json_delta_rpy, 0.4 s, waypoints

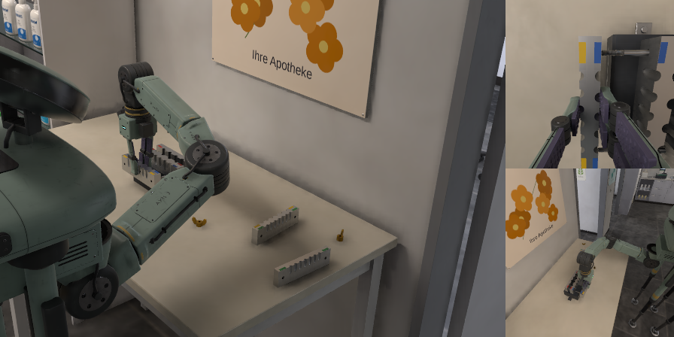R 615 389 85, 0 0 -100, 100 -1 0, 20. Base. Camera -220 -927 837, 62 65 -44, 74 -67 4

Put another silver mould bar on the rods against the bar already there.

{"arm": {"position": {"x": 9.0, "y": -0.2, "z": 0.8}, "rotation": {"roll": 0.0, "pitch": -0.1, "yaw": 0.0}, "grip": 0.00}, "base": {"forward": 0.0, "left": 0.1, "turn_left": 0.0}}
